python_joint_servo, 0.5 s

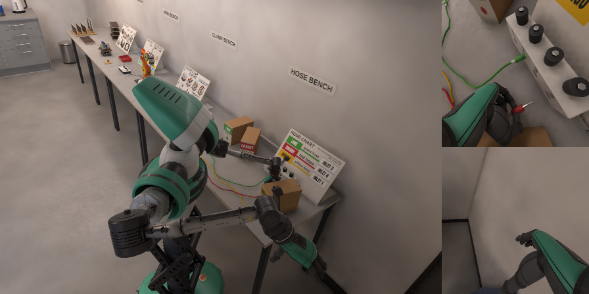R joints -9 120 29 98 108 -67 23, 475 -361 555, 0 0 -100, 100 0 0, 96, tips 15 -12 123, 21 106 124, 4 106 125, -13 107 122, -28 104 102. L joints 8 42 -7 79 33 -84 147, 433 476 39, 52 -18 -83, 67 -52 53, 2, tips 18 -34 106, 18 -57 108, 6 -45 63, -10 -43 56, -22 -41 51. Torso joints 414. Base. Camera 352 -849 1259, -17 79 -59, 97 25 6
right.servo_j([-0.164, 2.089, 0.506, 1.706, 1.891, -1.167, 0.395])
right.gripper.move(0.096)
right.move_thumb(0.015, -0.012, 0.123)
right.move_index(0.021, 0.106, 0.124)
right.move_middle(0.004, 0.106, 0.125)
right.move_ring(-0.013, 0.107, 0.122)
right.move_little(-0.028, 0.104, 0.102)
left.servo_j([0.138, 0.727, -0.115, 1.386, 0.571, -1.470, 2.561])
left.gripper.move(0.002)
left.move_thumb(0.018, -0.034, 0.106)
left.move_index(0.018, -0.057, 0.108)
left.move_middle(0.006, -0.045, 0.063)
left.move_ring(-0.010, -0.043, 0.056)
left.move_little(-0.022, -0.041, 0.051)
torso.move(0.414)
base.move(0.000, 0.000, 0.000)

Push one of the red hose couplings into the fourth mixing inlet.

right.servo_j([-0.163, 2.088, 0.506, 1.706, 1.891, -1.168, 0.395])
left.servo_j([0.202, 0.727, -0.137, 1.288, 0.555, -1.416, 2.490])
left.gripper.move(0.000)
left.move_thumb(0.020, -0.050, 0.097)
left.move_index(0.022, -0.040, 0.097)
left.move_little(-0.021, -0.040, 0.052)
base.move(0.000, 0.000, -0.001)
